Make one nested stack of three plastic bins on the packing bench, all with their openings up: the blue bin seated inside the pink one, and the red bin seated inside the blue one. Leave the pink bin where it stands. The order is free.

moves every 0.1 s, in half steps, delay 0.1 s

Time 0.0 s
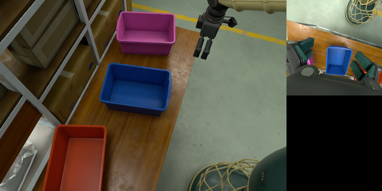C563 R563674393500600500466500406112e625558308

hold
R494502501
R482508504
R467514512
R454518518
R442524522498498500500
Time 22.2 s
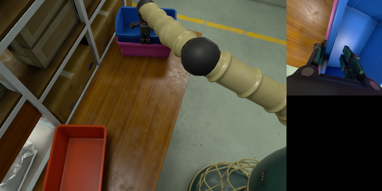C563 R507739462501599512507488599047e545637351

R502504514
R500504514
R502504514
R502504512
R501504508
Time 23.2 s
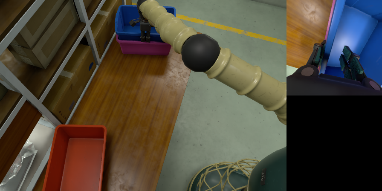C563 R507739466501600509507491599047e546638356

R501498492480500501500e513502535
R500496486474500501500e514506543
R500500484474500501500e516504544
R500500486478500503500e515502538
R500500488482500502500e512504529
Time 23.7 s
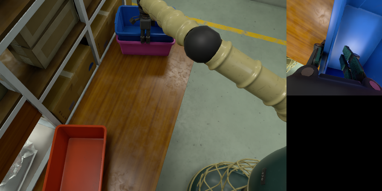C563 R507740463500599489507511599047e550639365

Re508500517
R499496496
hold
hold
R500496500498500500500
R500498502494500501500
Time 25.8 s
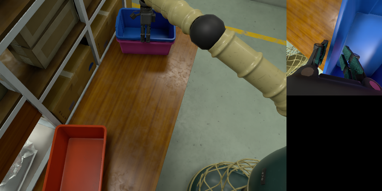C563 R507736463498594466507534594047e557640380

R495422475504488503500e497452464
R492420455504478503505
R485430435507472505500
R482448424507468507500
R480464412507468507500
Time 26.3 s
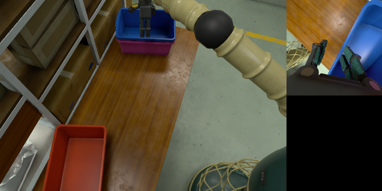C563 R505718453499595470489530595052e556625365

R480474408507468505500e490452409
R477480404507468505500e489460407
R474482401507468507500e493462406
R476488400507470507500
R479490402507472505500
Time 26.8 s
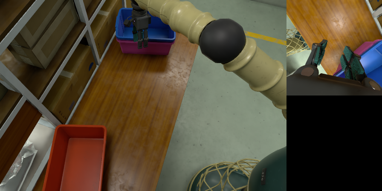C563 R499712428501597477460521589052e554613340

R478494400507472505500
R476496400507472505500e514464425
R476496400507472505500e532450453
R475496403505472505500e546438480
R475496404505474505500e550438495
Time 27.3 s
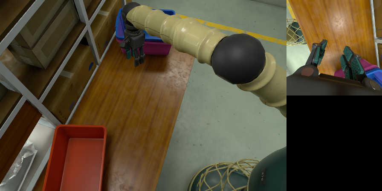C563 R492711401501599484437513577052e560601324

R472496401505474505500e545448490
R472498399505474505500e539458487
R470498397507474507500e535464489
R472500401505474507500e528472484
R477502402505476505500e520478485
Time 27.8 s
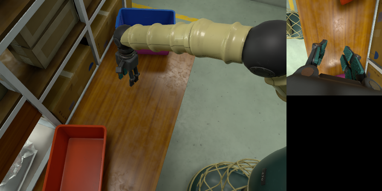C563 R484711374498600490420504559052e570590320

R475504403505476505500e516482484
R472504401505476505500e515486488
R472506401505476505500e510492487
R472508401505476505500e507494489
R473508403505476505500e502498488
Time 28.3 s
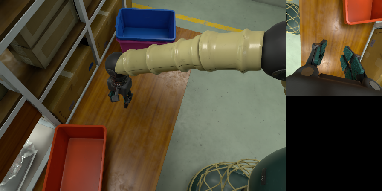C563 R477712348495600495408498540052e573587315

R472510401505476505500e499500492
R472512399505476505500e496504488
R472512401503478506500e492508489
R471514401503478506500e488512485
R471514405505480505500e485514490
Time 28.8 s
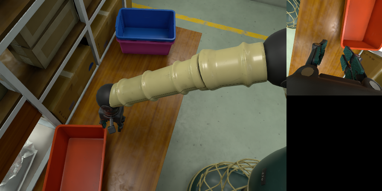C563 R469715321492600499402492519052e571589311

R469520405505480505500e479520493
R469528407503482504500e473526498
R471538417501488504500e466534503
R472546427e464540503
R479550450e465540507
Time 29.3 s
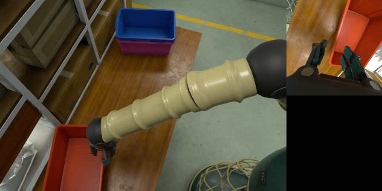C563 R461723297488599501401488504052e564597310

R486552470500500500500e467536512
R492540487e477526511
R497528496
R500512498
hold
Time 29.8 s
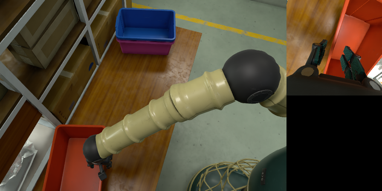C563 R458733291488599500401488503052e558603311

hold
R500500502
hold
hold
hold
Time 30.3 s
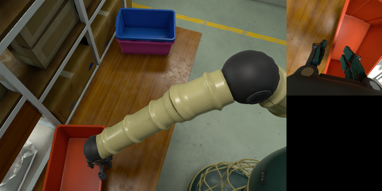C563 R458733291488599500401488503052e558603311

hold
R500502500
hold
R500500500
hold
R500506500
R498518500
R496534501
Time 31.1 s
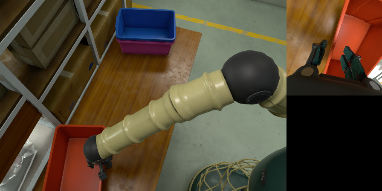C563 R458735291488599500401488503052e557604311

R494548501
R494556501500500500496e475536511
R494558501e471540526
R494556501500500502494e474538518
R494554501
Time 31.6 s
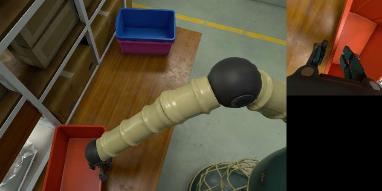C563 R456748292488599500401488503046e551613314

R496544499500498500500
R496530499
R498518502
hold
hold
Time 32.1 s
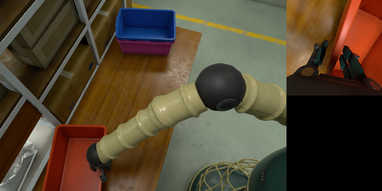C563 R455757292488599500401488503046e548619314

R500498498500500500477
hold
hold
hold
R502498500500500502478
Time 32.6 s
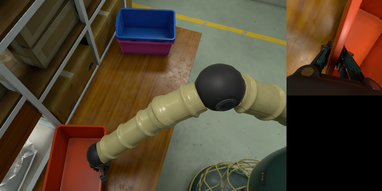C563 R455757292488599500401488503023e548619314

hold
R500500500500500500500
hold
hold
hold
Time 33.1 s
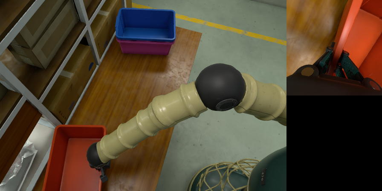C563 R455757292488599500401488503002e548619314

R500488500
R500478500
R502462500
R508450503
R513438506
R518430512
